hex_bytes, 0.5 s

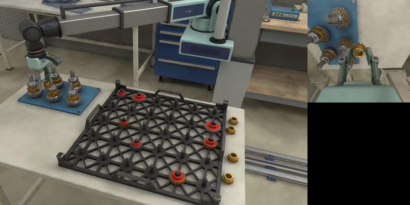R -444 586 896, 1 100 0, -28 1 -96, 40. Base. Camera 736, 2 60 80, 100 -4 0

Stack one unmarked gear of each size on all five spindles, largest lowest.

30D5B273C7F47F3800D40800800800
